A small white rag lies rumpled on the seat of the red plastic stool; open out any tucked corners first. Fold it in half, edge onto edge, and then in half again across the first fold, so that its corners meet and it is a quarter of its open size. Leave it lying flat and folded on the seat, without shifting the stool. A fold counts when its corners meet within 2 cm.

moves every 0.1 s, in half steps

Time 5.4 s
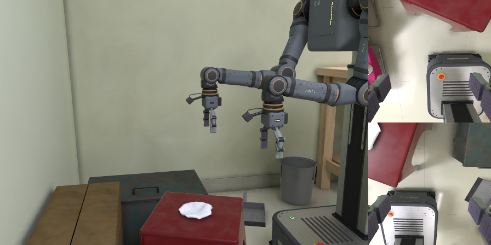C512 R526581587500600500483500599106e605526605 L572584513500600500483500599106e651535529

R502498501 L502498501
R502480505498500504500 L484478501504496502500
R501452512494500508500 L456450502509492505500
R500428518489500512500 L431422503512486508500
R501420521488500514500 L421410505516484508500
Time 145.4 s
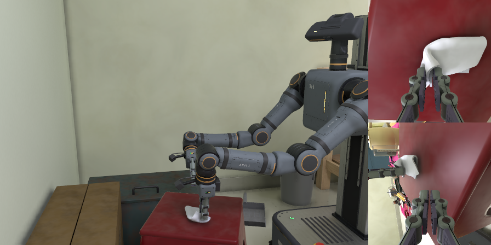C512 R508630565505554416497584554002e586596622 L515636508496597524484475596012e598588508

L503496499
L502490501500500500507
L502468501
L503446504498500499520
L506438514496500500500
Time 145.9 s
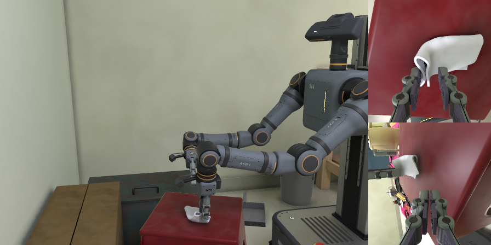C512 R508630565505554416497584554002e586596622 L515632508496597524484475596030e597588508

L511444528493500501534
L512460538491500500500
L513470540489500499530
L514478543489500499500
L515478541489500499535
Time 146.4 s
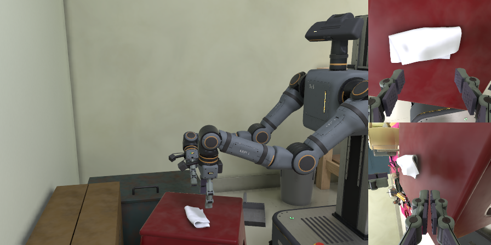C512 R508630565505554416497584554002e586596622 L518623515495598518484482597080e598589515

L515480541488500501500
L514482539491500500500
L511488528493500501500
hold
L503496504
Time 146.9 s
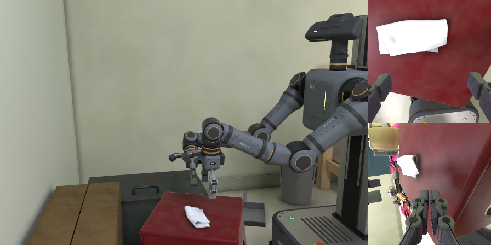C512 R508630565505554416497584554002e586596622 L520620522495599511483488598104e599591523

hold
hold
L496506498496532503484
L492514498492566507467
L487520498488590510500
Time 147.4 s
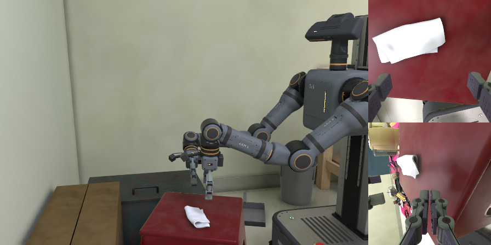C512 R508630565505554416497584554002e586596622 L519622522495599509508491599102e599590523

L487520498486594511460
L486518497486594511460
L486518497485596508460
L486518497486596506465
L487518498486596506463
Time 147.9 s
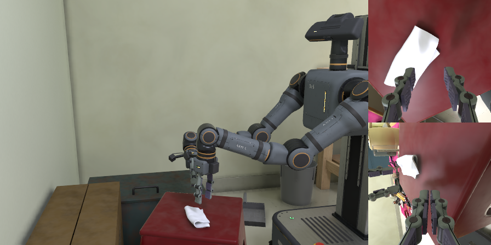C512 R508630565505554416497584554002e586596622 L516626522494600503568502574043e598589525

L487524498487596504500
L490532497485590503491
L492540498488566501500
L496542498493536501500
L500530500
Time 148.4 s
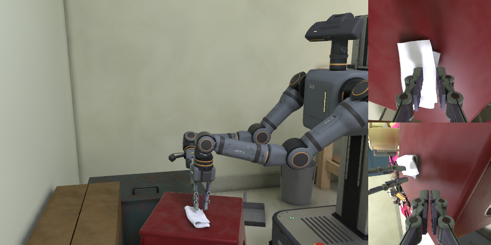C512 R508630565505554416497584554002e586596622 L513634521493600498597507523020e598589526

hold
L501502498501500503500
hold
hold
L502500505500492500500
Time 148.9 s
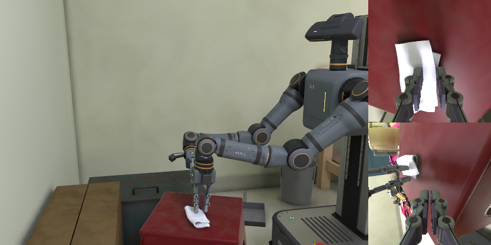C512 R508630565505554416497584554002e586596622 L513636521492600498597508522020e598590525

L504502509500486500500
L504508509
L503512504500494500495
L500510500
L498506499500498500490
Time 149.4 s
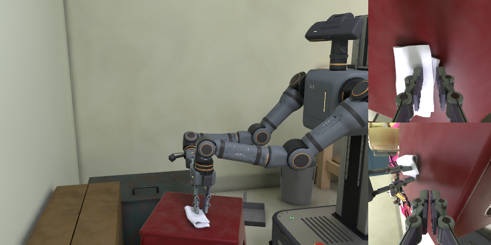C512 R508630565505554416497584554002e586596622 L513638522493600498596508528018e599590526

hold
L498500499500500500493
hold
L499498497
L499498497500500500495
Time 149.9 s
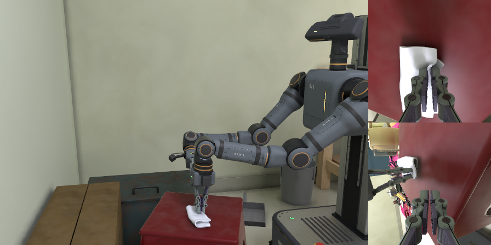C512 R508630565505554416497584554002e586596622 L513638522493600498596508528003e598589526

L498500499
L498500499
hold
hold
hold
L497480496502504496500
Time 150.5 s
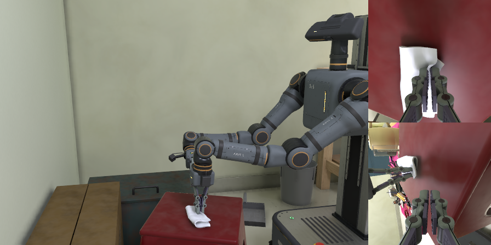C512 R508630565505554416497584554002e586596622 L512638522493600498596508529002e598589526

L492460494502508492500
L495448493502514492500
L503456495500518496500
L515480497499518502500
L524506497496514507500
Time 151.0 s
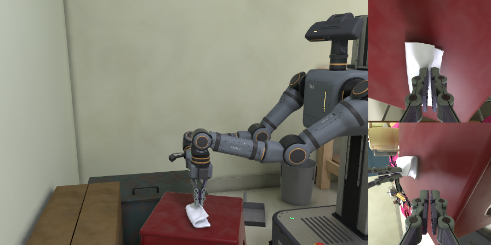C512 R508630565505554416497584554002e586596622 L512630521495600499598505519002e595586524

L523526498496508507500
L518532500
L509522500
L504512500500502500500
hold
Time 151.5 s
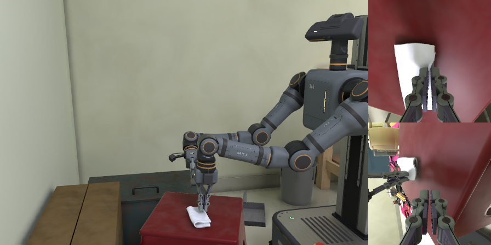C512 R508630565505554416497584554002e586596622 L515636521492600497598508515002e600591526

hold
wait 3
L502500501
L502502501500500500510
L502502501500500500507
hold
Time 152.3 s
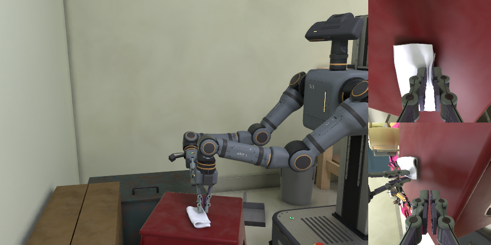C512 R508630565505554416497584554002e586596622 L515636521492600498599508515009e600591526

hold
L500498500500500500509
hold
hold
hold
L502492501
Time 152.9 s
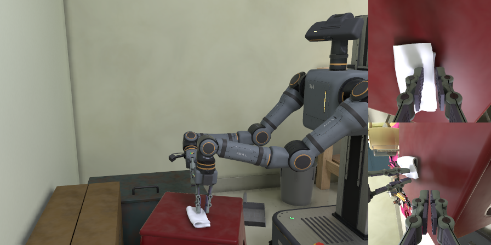C512 R508630565505554416497584554002e586596622 L515636521493600498599508515018e600591526

L500470500
L496448498502496501513
L500440491504474500500
L504448484509448500528
L509464478512428499500
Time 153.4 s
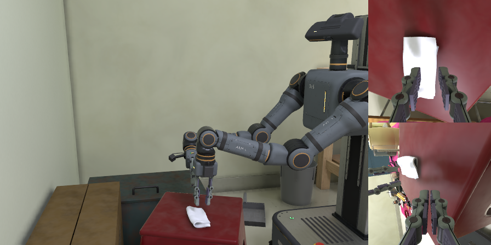C512 R508630565505554416497584554002e586596622 L515627519492600499596508529033e598589525

L512476477514418498527
L514484476515414497500
L514488473516414495520
L513486475514414494500
L513484475514414494524
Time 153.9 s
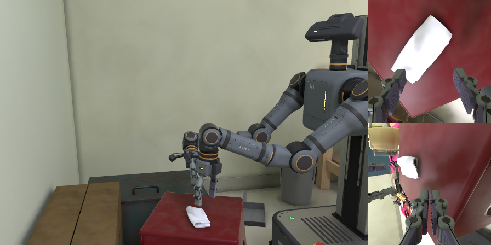C512 R508630565505554416497584554002e586596622 L517624514493600505559499581075e599590519

L514482476513414491500
L515484474513414491524
L513484475514414489500
L512484477514418489500
L508488484509444491500
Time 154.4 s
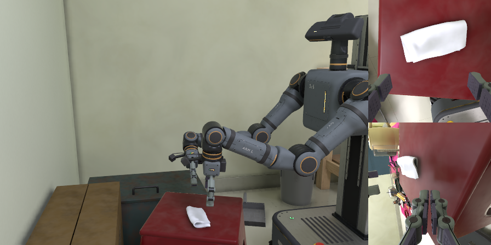C512 R508630565505554416497584554002e586596622 L520620509495599512496488599104e599590513

L506494492505472496500
hold
hold
hold
R508500466 L493508492500502500481
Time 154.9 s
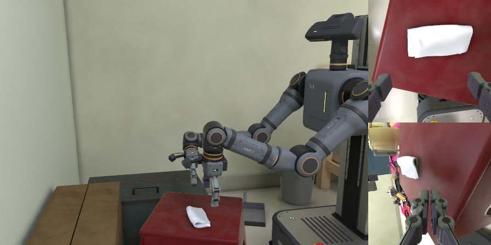C512 R508630565505554416497584554002e586596622 L520620507495599513483486598104e599590512

R515502431 L486520484501502498461
R520504403 L480528477503504499500
R520504398 L480530474503504499460
R522504399 L480528474503504499460
R521506401 L481530475503502499460
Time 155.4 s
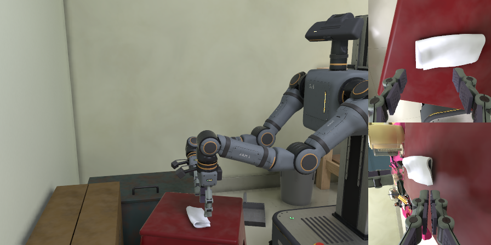C512 R511632546505554416497584554002e588596611 L516626503497599515485485598068e596587508

R518514404 L480538477503502499460
R513520412 L483544480502502501474
R508522439 L488544487
R505518469 L494540495
R501514489 L498536499
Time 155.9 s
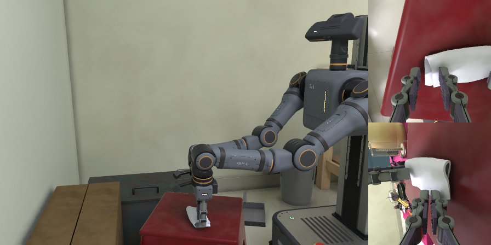C512 R514636529505554416497584554002e588593602 L513636499498599517487483598027e594583505

R500512496 L502532501500500500493
R501508498 L503520504
L501508507500500500491
L502508510
L502508510498500499492
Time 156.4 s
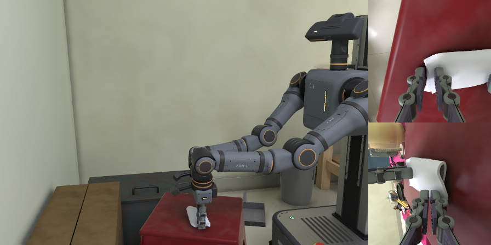C512 R514638529505554416497584554002e587592602 L512639500498598517487483598012e594582505

L502508510
L502508510
L502510510500500500495
L501510512
hold
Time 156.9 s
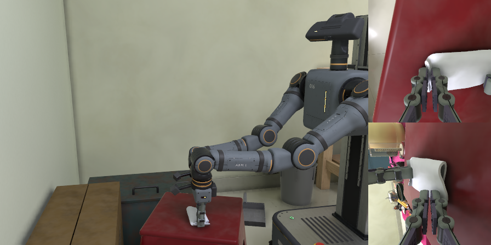C512 R514638529505554416497584554002e587592602 L512639502498599517487483598004e593582506

R500500500 L504510506
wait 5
R500500500
hold
hold
hold
R500502500 L502482514498500499500
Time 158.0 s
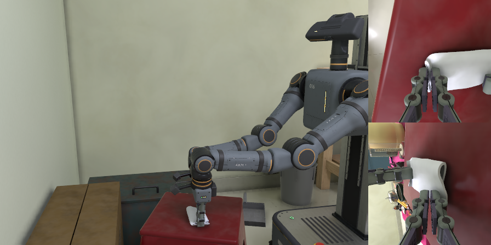C512 R514638529505554416497584554002e587591602 L512639502497599517487483598003e593583507

L500456527496500498500
L494438542489500499500
L492436555481500497500
L492452565475500496500
L490468573469500495500
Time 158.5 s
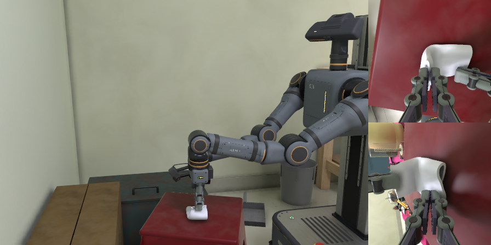C512 R513638529505554416497584554002e587591602 L511629511499600507487493599003e592582515

L490486573467500494500
L489498571469500495500
L492508559472500497500
L493514548478500500500
L499512529487500500500
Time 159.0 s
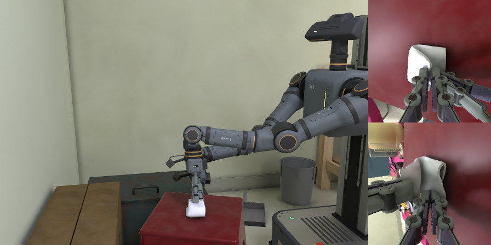C512 R514638529505554416497584554002e587591602 L508629526502599484487517598003e588574529

L500506513
hold
L502498501
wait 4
R504498500
hold
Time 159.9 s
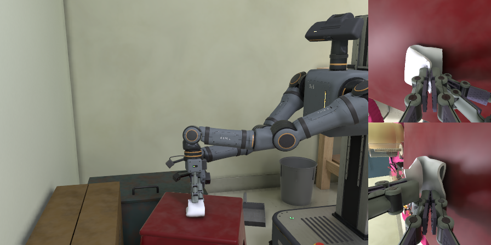C512 R514638529505554416497584554002e587591602 L508630527502598483487518598003e588573530

hold
hold
R500492504
R500486513
R498482544 L502502501
R497480572 L502506501
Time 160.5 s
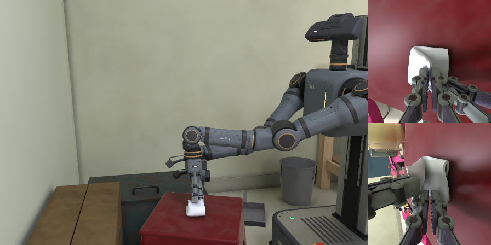C512 R513636533504554416497584554002e588593603 L508630527502598483487517598003e588573530

R493482580 L502510501
R489484571 L504512502
R486486558 L504512502
R487486552 L502512501
R492488534 L502508501
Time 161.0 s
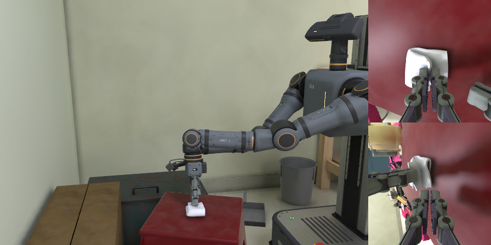C512 R511634546505554416497584554002e588596611 L508633527502598483487518598003e588573530

R497494519
hold
R502498501
hold
L503498499500500500510
L503496504500500500508
L502496505500500500519
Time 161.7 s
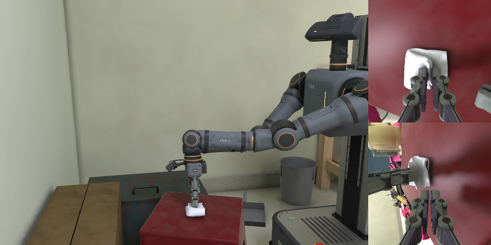C512 R510633549505554416497584554002e587596613 L508633528503598483487517598009e587572529

L502496510
L502494510500500500512
L503478508
L502460505502500501512
L506452501510498503500
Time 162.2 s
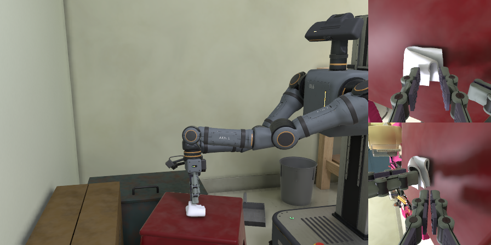C512 R510633549505554416497584554002e587595613 L507629529502599483487517598033e587572531

L511458496519496503517
L515470492525496504500
L515478492525496504500
L512488495519496503500
L506494496
